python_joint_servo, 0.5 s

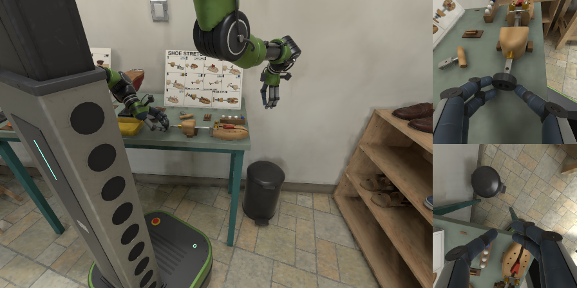R joints 13 8 77 37 -67 110, 546 -267 917, 0 -1 -100, -68 -73 1, 23, tips 0 -21 146, 12 19 146, -12 19 146. L joints 10 -26 82 45 -81 -15, 267 93 830, 52 -50 -70, -81 -55 -20, 32, tips 0 24 145, 12 -29 147, -12 -20 145. Torso joints 833. Base. Camera -292 -503 1265, 72 42 -56, 52 -86 2
right.servo_j([0.225, 0.141, 1.342, 0.641, -1.171, 1.926])
right.gripper.move(0.023)
right.move_thumb(0.000, -0.021, 0.146)
right.move_index(0.012, 0.019, 0.146)
right.move_middle(-0.012, 0.019, 0.146)
left.servo_j([0.174, -0.459, 1.436, 0.794, -1.405, -0.258])
left.gripper.move(0.032)
left.move_thumb(0.000, 0.024, 0.145)
left.move_index(0.012, -0.029, 0.147)
left.move_middle(-0.012, -0.020, 0.145)
torso.move(0.833)
base.move(0.000, 0.000, 0.000)

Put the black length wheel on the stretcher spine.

right.servo_j([0.225, 0.140, 1.343, 0.642, -1.171, 1.926])
right.move_thumb(0.000, -0.020, 0.145)
left.servo_j([0.298, -0.424, 1.328, 0.854, -1.460, -0.413])
left.gripper.move(0.016)
left.move_thumb(0.000, 0.019, 0.144)
left.move_index(0.012, -0.019, 0.145)
left.move_middle(-0.012, -0.021, 0.145)
